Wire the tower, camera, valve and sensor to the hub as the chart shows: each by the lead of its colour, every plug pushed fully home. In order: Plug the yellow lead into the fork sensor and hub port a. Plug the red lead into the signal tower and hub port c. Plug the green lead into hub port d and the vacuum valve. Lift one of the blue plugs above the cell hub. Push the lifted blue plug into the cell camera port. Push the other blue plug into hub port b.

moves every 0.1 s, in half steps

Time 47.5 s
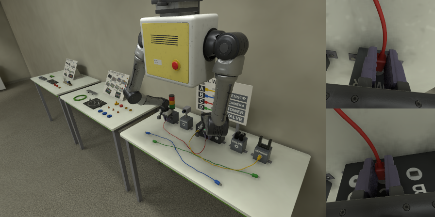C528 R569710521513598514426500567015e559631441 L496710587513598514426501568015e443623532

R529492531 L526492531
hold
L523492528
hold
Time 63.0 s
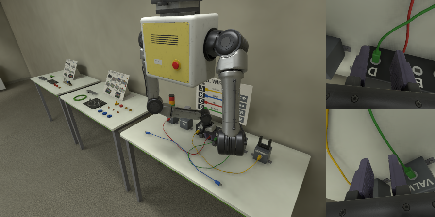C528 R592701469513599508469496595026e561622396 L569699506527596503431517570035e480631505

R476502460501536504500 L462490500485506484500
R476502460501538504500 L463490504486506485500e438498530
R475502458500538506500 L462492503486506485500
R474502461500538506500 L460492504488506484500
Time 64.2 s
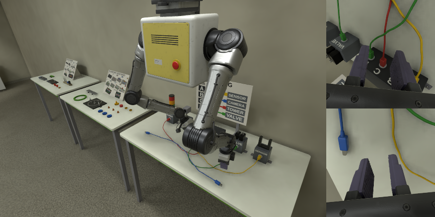C528 R575702441504600501553497585026e529611390 L542693509557576469454560566035e443623528

R468514451500538506500e463480499 L463490504486506485500
R465524442500536506500 L466492505489504485500
R462532439500534506500 L470494503492504488500
R469528449500526503500 L480494502493504493500
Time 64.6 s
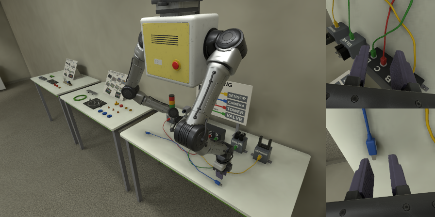C528 R567708429500600500574500568026e521607390 L535691509562568462463569562035e438618540

R480518467500516503500 L489496502496502496500
R491508484499508501500
L499500499
R500500500500500500500
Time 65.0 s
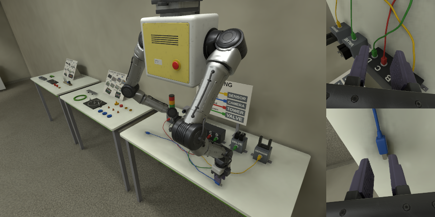C528 R565709426499600500577501564026e519606390 L534691510563567461464570561035e437617543

hold
hold
R507508496
R515518489500498500500
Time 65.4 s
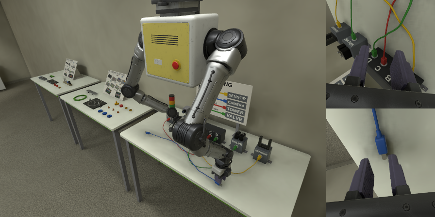C528 R566711425499600500577501564026e520606390 L534691510563567461464570561035e437617543

R522530485501496499500
R523538484501496499500
R516538491
R507534496
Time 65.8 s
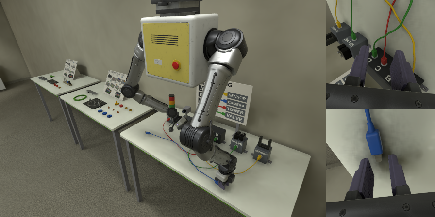C528 R570719423500600500576500565026e526610390 L535691510563567461464570561035e437617543

R500522500
R500510500
R499504499
hold
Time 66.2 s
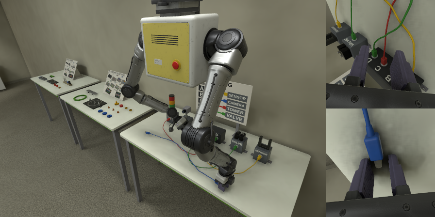C528 R570721422500600500576500566026e528612392 L534691510563567461464570561035e437617543

hold
R500500500500500500474
hold
hold
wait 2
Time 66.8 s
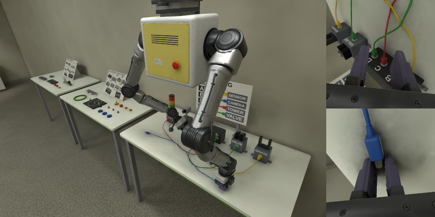C528 R570721422500600500576500566012e528612392 L534691510563567461464570561035e437617543

hold
hold
hold
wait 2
R500486503501494499500
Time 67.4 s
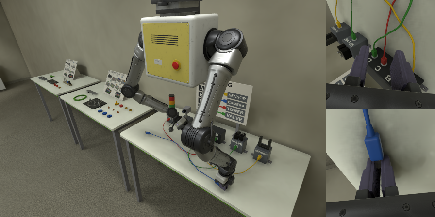C528 R570721423500600501575500566007e528612392 L534691510563567461464570561035e437617543

R500470503504488499500
R501454504510482499500e506470451
R505442514517476498500
R509444536520474498500
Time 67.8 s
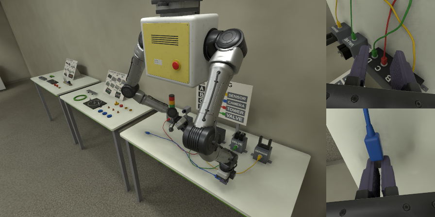C528 R570710425501600509564492576007e529606383 L535691509563567461464570561035e437617543

R511456558520472498500
R514468577520470498500
R518474584520470498500
R518476587518470499500
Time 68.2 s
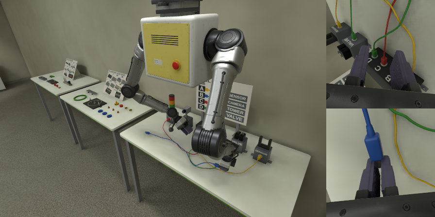C528 R574703442499597524545479587007e535606379 L534691510563567461464570561035e437617543

R517476588519470496500
R518476587519472496500
R515476587520472498500
R511478585520470498500
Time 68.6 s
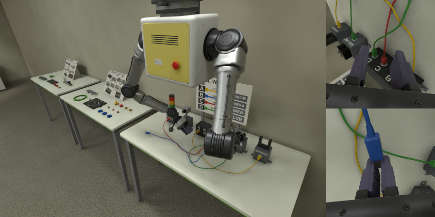C528 R578697461495593537525465591007e546612382 L535691510563567461464570561035e437617542

R500482582518470499500e557524520
R482490580518470499500e546524526
R465498577520472498500e530524529
R452504575520472498500
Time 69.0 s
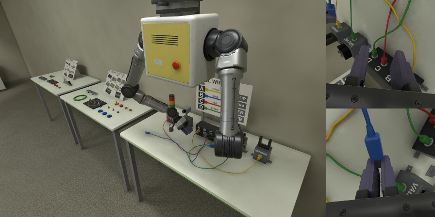C528 R573696479487587548503452588007e555617387 L535691510563567461464570561035e437617543

R451504573520470498500
R451504573520470498500
R449504572517472498500
R448504573517472498500
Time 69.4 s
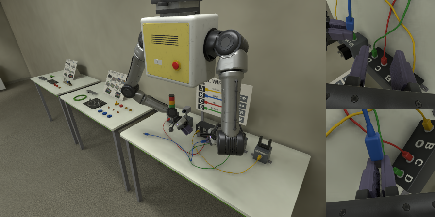C528 R561697495477580555483441579007e560622396 L534691509563567461464570561035e437617542

R449504575520470498500
R451504571520470498500
R454502565517474498500
R464502550513480499500
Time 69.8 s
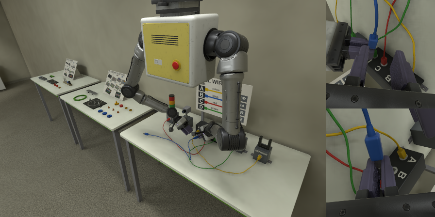C528 R551698511466573560467431565007e565627408 L534691510563567461464570561035e437617542

R478502532508486500500
R491500514
hold
R499500501500500500500
R500500500
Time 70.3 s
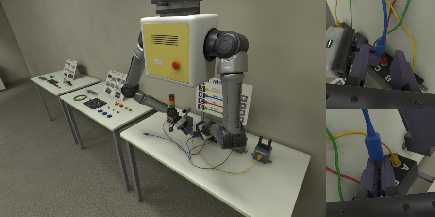C528 R549698513464571560464430561007e567629412 L534691510563567461464570561035e437617543

hold
L504506496497500500500
L512512492
L520520487497498503500
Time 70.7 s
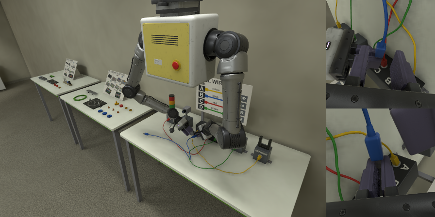C528 R549698513464571560464430561007e567629412 L536692508563567460463571560035e439618543

L523526481496498504500
L522524482497498503500
L519520488499498501500
L512514492
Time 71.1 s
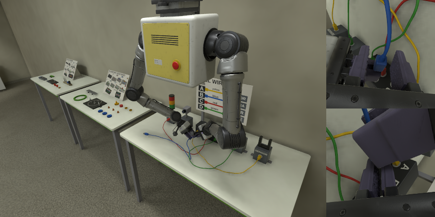C528 R549698513464571560464430561007e567629412 L541698505562567459461572558035e444622539

L507508496
hold
hold
L500500500500500500465
hold
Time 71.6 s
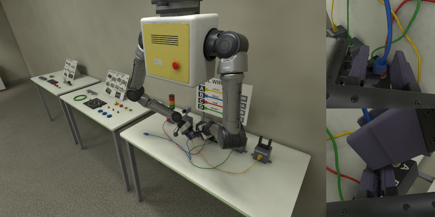C528 R549698513464571560464430561007e567629412 L541698505562567459461571558035e446622539

hold
hold
hold
hold
